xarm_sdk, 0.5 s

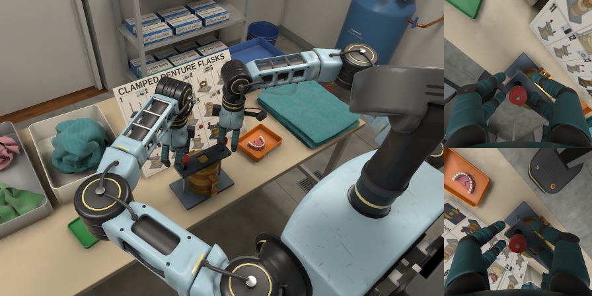R 473 -78 182, 0 0 -100, -68 73 0, 39, tips 19 -27 131, 19 27 131, -19 29 131, -19 -29 131. L 507 79 182, 0 0 -100, 66 -75 1, 38, tips 19 28 131, 19 -27 131, -19 -29 131, -19 29 131. Base. Camera -21 401 900, 50 -46 -74, -62 -78 7
right.set_servo_cartesian([473.1, -77.7, 182.4, 180.0, 0.0, -136.8])
right.set_gripper_position(293)
right.move_thumb(18.6, -27.4, 130.7)
right.move_index(18.6, 27.4, 130.6)
right.move_middle(-18.6, 28.8, 131.5)
right.move_ring(-18.6, -28.7, 131.3)
left.set_servo_cartesian([507.3, 78.9, 181.7, 179.7, 0.0, 41.5])
left.set_gripper_position(291)
left.move_thumb(18.9, 27.5, 130.8)
left.move_index(18.6, -27.0, 130.8)
left.move_middle(-18.6, -28.7, 131.0)
left.move_ring(-18.6, 28.7, 131.0)
base.move(0.0, 0.0, 0.0)

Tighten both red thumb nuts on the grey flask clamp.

right.set_servo_cartesian([494.3, -81.7, 182.2, 180.1, 0.1, -59.9])
right.set_gripper_position(300)
right.move_thumb(18.6, -27.6, 130.8)
right.move_index(18.6, 28.1, 130.7)
right.move_middle(-18.6, 28.2, 131.2)
right.move_ring(-18.6, -28.5, 130.8)
left.set_servo_cartesian([484.4, 84.1, 181.1, 180.0, 0.1, 118.4])
left.set_gripper_position(298)
left.move_thumb(18.9, 27.8, 130.8)
left.move_index(18.6, -27.6, 130.8)
left.move_middle(-18.6, -28.5, 131.1)
left.move_ring(-18.6, 29.3, 131.2)
base.move(0.0, 0.1, 0.0)
